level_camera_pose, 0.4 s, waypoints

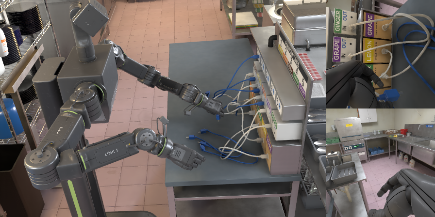R 39 817 936, 47 71 53, 75 0 -67, 15, tips 12 20 105, 13 59 106, 5 36 62, -8 33 55, -18 32 50. L 165 1036 1475, 31 79 52, -86 0 52, 17, tips 12 -19 104, 13 -60 105, 6 -36 62, -9 -34 55, -18 -33 50. Base. Camera 1178, -5 55 83, 100 9 0
R510704484547571553575500433015t500500500i500500500m500500500r500500500l500500500 L541759619531579552414500552017t500500500i500500500m500500500r500500500l500500500 B500500500

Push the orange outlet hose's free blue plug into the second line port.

Rm500500501 L541760620531580552414500551016i500501500m499500500l500500501
